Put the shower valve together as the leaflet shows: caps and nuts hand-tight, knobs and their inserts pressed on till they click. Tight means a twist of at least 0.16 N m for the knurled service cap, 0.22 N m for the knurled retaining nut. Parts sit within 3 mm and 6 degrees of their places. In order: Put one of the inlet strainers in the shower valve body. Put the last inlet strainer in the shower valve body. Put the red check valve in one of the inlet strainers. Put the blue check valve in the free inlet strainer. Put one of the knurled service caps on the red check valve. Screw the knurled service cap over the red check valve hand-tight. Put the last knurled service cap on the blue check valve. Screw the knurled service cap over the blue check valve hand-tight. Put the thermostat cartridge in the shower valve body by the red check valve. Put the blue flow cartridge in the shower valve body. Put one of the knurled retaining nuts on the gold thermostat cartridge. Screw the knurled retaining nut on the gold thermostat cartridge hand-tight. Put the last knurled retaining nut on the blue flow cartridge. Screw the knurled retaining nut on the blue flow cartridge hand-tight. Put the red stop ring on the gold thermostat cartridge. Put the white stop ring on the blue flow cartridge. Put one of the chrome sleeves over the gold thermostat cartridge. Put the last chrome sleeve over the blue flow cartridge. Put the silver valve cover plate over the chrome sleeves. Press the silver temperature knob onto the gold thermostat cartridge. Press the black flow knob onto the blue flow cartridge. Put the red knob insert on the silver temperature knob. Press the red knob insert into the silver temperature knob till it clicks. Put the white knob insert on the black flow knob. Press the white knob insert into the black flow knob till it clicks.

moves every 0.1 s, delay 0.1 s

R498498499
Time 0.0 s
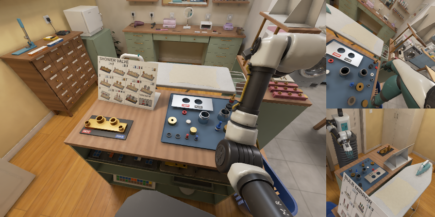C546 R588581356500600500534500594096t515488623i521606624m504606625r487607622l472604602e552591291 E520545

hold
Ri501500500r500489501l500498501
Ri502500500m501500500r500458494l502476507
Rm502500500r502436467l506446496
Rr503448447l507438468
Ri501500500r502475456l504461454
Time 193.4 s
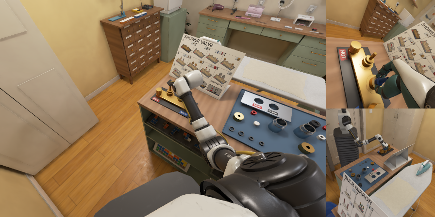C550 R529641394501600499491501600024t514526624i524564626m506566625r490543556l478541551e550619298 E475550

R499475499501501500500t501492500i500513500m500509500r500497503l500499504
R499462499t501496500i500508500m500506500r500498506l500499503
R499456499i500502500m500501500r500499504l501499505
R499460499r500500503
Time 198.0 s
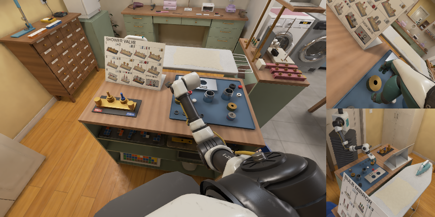C550 R526646395500600500490500599067t515506624i524588626m506588625r490540566l479539560e547621296 E475550

R499516499
R499508499
hold
hold
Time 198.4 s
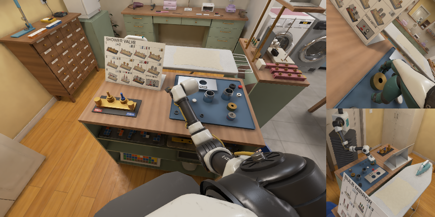C550 R526652395500600500490500599067t515506624i524588626m506588625r490540566l479539560e546622295 E475550

Rt500506500i500496500m500495500
hold
Rt500506500m500495500
Rt500505500i500496500m500495500
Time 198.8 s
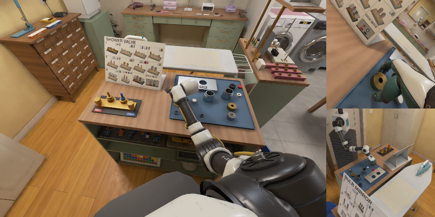C550 R526652395500600500490500599058t515511624i524584626m506583625r490540566l479539560e546622295 E475550

Rt500504500i500496500m500495500
Rt500504500i500496500m500495500
Rt500504500i500495500m500495500
Rt500504500i500495500m500500499
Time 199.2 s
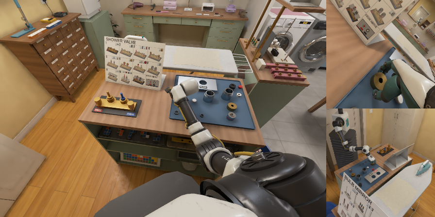C550 R526652395500600500490500599048t515515624i524580626m506579626r490540566l479539560e546622295 E475550

Rt500504500i500495500m500501500
Rt501500500i500499500m500498500
Rt501512499i499494499m500492499r500500499l500500499
Rt502523495i499488498m500487497r500500497l500500497
Rt502532491i498483496m500484495l501500497
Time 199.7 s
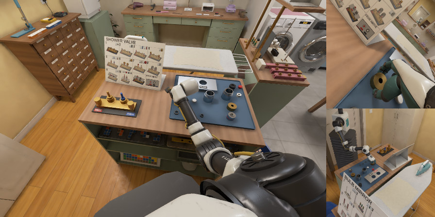C550 R526652395501600500490500599044t515518624i524577626m506577625r490540564l478539558e546622295 E475550

Rr500500497
Rt502531491i498482496m499483495r500500497l501501498
R500498499l501500498
Rr500500497l500500498
Ri498483497r500500497l500500498
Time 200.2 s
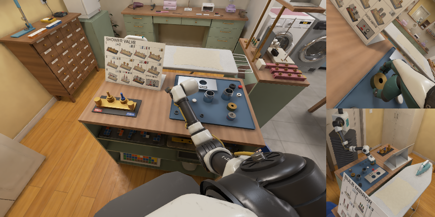C550 R526652395500600500490500599043t515518624i524576625m506577625r490540560l479540555e546622295 E475550

hold
Rr500501498l500501498
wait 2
R501487499r500501499l500501498
R501475499
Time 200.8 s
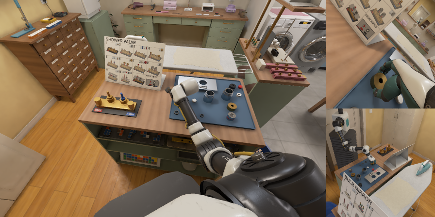C550 R526652395500600500490500599043t515518624i523576626m506577625r490541558l479541552e547621295 E475550

R500458499
R499449498i499483496r499501499
R498445498
R499449499
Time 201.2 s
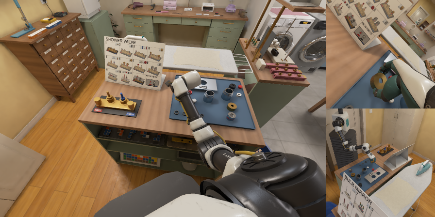C550 R526637395500600500490500599043t515518624i524576626m506577625r490542556l478541551e547618300 E475550

R499459499
R500470499
R499484499
hold
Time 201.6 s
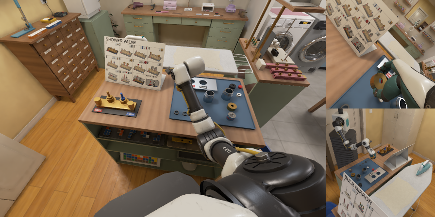C550 R526623395500600500490500599043t515518624i524576625m506576625r490542556l478542551e547615305 E475550

R499497498
hold
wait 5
B500500503
B502500512
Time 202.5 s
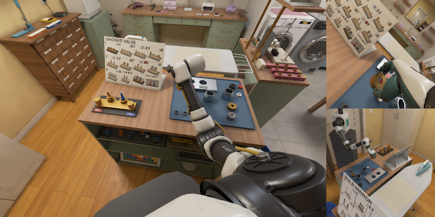C550 R526622395500600500490500599043t515518624i524576625m506576625r490542556l478542551e546615305 E475550

B504499525
B506499537
B508499548
B510498559
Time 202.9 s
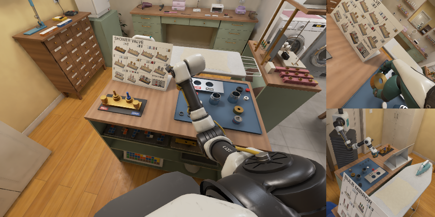C550 R526622395500600500490500599043t515518624i524576625m506576625r490542556l478542551e546615305 E475550

Rt502532491r500501499 B511498567
B512498572
B512498575
B512498577
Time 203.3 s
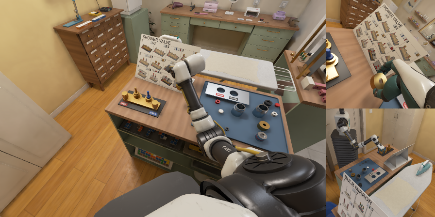C550 R526622395500600500490500599043t514518624i524575625m506577625r490543556l478542551e546615305 E475550

B512499574
B512499571
B510498564
B508498554
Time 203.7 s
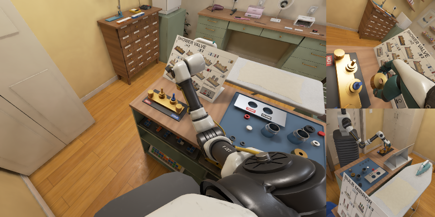C550 R526622395501600500490500599043t514518624i524575625m506577625r490543556l478542551e545615306 E475550

B507499545
B505499533
B503499520
hold
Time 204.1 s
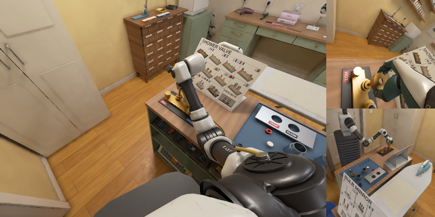C550 R526622395501600500490500599043t514518624i524575625m506577625r490543556l478542551e547615304 E475550

hold
hold
R499498499
hold
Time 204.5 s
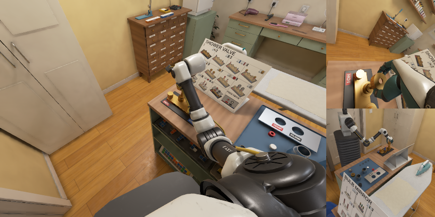C550 R526622395500600500490500599043t514518624i524575625m506577625r490543556l478542551e547615305 E475550

hold
hold
hold
R502497498500497500500
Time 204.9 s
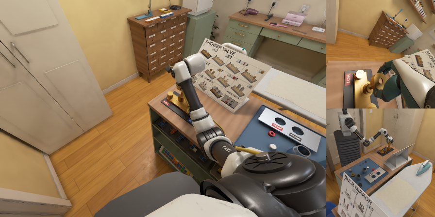C550 R526622395500600500490500599043t514518624i524575625m506577625r490543556l478542551e547615305 E475550

R505497497500494500500
R508497496500491500500
R508498496500489501500
R506500497501491501500
